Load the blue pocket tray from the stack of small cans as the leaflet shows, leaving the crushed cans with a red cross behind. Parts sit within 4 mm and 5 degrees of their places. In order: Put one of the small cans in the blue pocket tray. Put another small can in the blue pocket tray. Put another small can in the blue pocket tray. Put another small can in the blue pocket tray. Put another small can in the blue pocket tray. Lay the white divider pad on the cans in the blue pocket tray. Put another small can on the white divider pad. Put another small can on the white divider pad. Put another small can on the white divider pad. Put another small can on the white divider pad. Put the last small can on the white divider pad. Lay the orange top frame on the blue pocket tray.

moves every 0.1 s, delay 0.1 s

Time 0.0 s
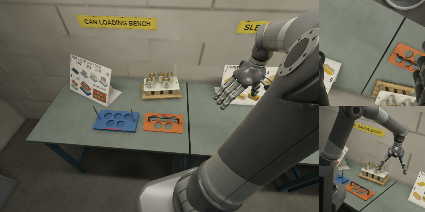C550 R590626371500600500404500472152t500408676i530590678m500590678r470590678e552525285

hold
B500500502
B500500509
B500500518
B500500527
R499500500 B500500536
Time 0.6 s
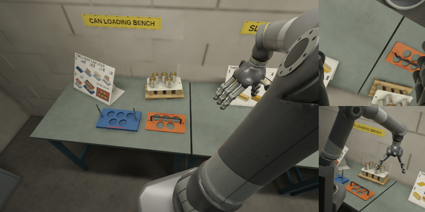C550 R590626371500600500404500472152t500408676i530590678m500590678r470590678e552525285

B500500544
R499500501 B500500551
B500500557
R499500500 B500500564
B500500569
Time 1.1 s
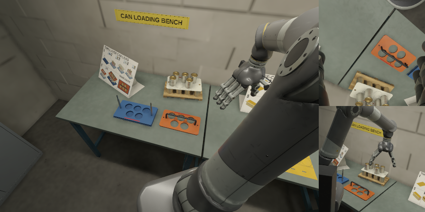C550 R590626371500600500404500472152t500408676i530590678m500590678r470590678e552525285

B500500573
B500500576
B500500579
B499500581
B499500581
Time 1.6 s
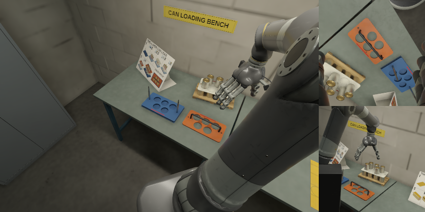C550 R590626371500600500404500472152t500408676i530590678m500590678r470590678e552525285

B500500580
B500500579
B500500577
B500500573
B500500568
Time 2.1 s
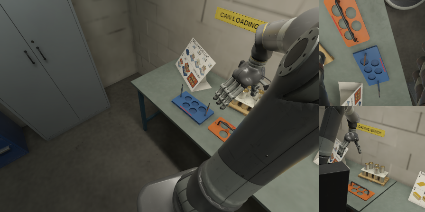C550 R590626371500600500404500472152t500408676i530590678m500590678r470590678e552525285

B500500563
B500500556
B500500549
B500500542
B500500535
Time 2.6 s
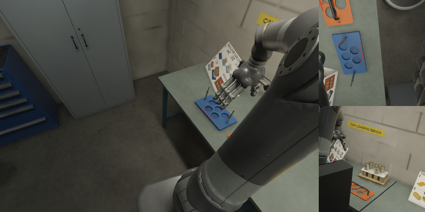C550 R590626371500600500404500472152t500408676i530590678m500590678r470590678e552525285

R501500500 B500500526
B500500517
R501500499 B500500508
B504500499
B515500489
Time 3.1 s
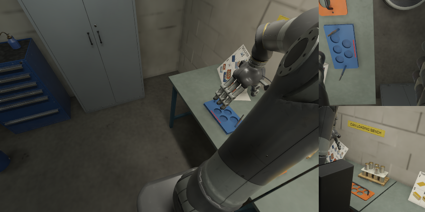C550 R590626371500600500404500472152t500408676i530590678m500590678r470590678e552525285

R500500502 B528499478
R500501504 B540499469
B550498464
B557498458
B561498455
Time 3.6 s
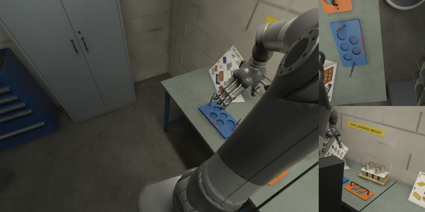C550 R591626371500600500404500472152t500408676i530590678m500590678r470590678e552525285

B562497454
R501500500 B560497455
B555498461
B547498467
B537499473
